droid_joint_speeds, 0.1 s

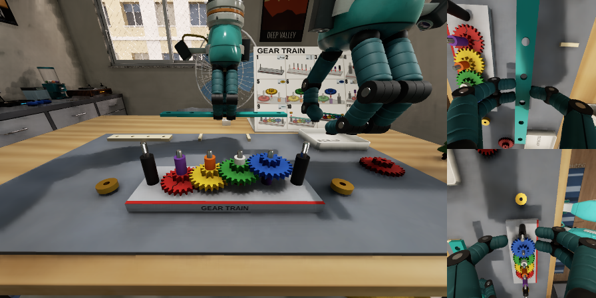R joints 119 68 -87 130 100 -78 -94, 380 -134 111, 0 0 -100, -100 0 0, 39, tips 0 -29 129, 12 28 131, -12 28 131. L joints 104 35 -65 90 -93 97 76, 494 -2 94, -1 0 -100, 100 -1 -1, 18, tips 0 20 129, 12 -15 130, -12 -15 131. Torso joints 410. Base. Head 0 26. Camera 191 0 170, 90 0 -44, 0 -100 0

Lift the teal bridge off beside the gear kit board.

[0.32, -0.46, -0.14, -0.21, 0.11, 0.10, 0.27, 0.69, 0.000, 0.000, 0.000, 0.000, 0.000, 0.000, 0.000, 0.000, 0.000, 0.07, -0.29, -0.09, -0.99, -0.15, -0.16, -0.69, 0.97, 0.000, 0.000, 0.000, 0.000, 0.000, 0.000, 0.000, 0.000, 0.000, -0.019, 0.000, 0.000, 0.00, 0.00, 0.00]
